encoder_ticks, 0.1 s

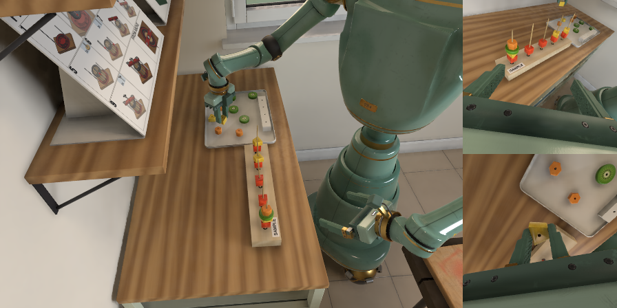R joints 25 36 -11 92 88 -134 140, 444 -385 930, 0 -1 -100, -98 -18 0, 27. L joints 32 33 -28 76 128 -89 -55, 486 162 972, 5 -89 -45, -100 -5 0, 110. Torso joints 430. Camera 986 400 1719, -41 -56 -72, -77 64 -6
2327,2453,1919,3097,3050,520,3641,27,2412,2425,1727,2910,3509,1037,1418,110,430

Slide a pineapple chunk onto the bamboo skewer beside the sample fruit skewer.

2351,2466,1886,3131,3121,470,3585,24,2412,2425,1727,2910,3509,1037,1418,110,430
